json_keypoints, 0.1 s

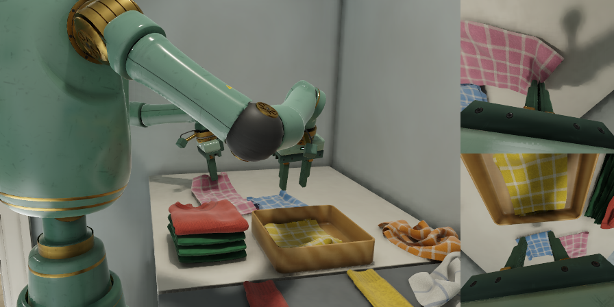R 460 -294 917, 12 23 -97, -96 29 -5, 43. L 469 60 845, 17 -5 -98, 32 95 0, 2. Base. Camera -233 -977 1222, 58 78 -24, 81 -59 1
{"right": {"points": [445.8, -321.3, 1032.5, 489.7, -302.8, 918.0, 429.6, -284.9, 915.1]}, "left": {"points": [448.6, 66.9, 962.8, 472.2, 70.9, 844.7, 465.1, 49.7, 844.7]}, "base": [0.0, 0.0, 0.000]}

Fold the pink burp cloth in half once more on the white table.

{"right": {"points": [445.9, -321.5, 1032.4, 489.8, -303.0, 917.9, 429.7, -285.0, 914.9]}, "left": {"points": [438.6, 49.8, 982.2, 467.6, 57.3, 865.6, 461.4, 38.3, 864.5]}, "base": [0.1, 0.1, 0.000]}
